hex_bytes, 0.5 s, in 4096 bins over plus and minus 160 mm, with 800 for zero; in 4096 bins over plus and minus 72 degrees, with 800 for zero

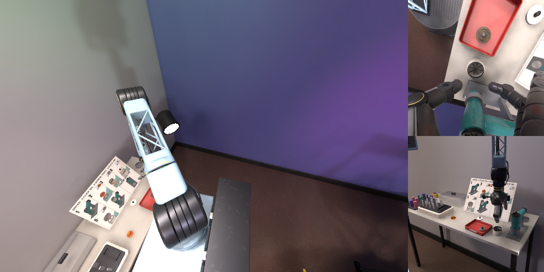R -388 1116 605, 0 100 1, -100 0 1, 52, tips 0 -40 164, 30 122 160, 0 36 165, -30 124 157. Camera 1234, 0 73 68, 100 0 0

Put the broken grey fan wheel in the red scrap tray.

4E67F13B87FD7FD60FCE280084B7FF8008008008007747F9800800800
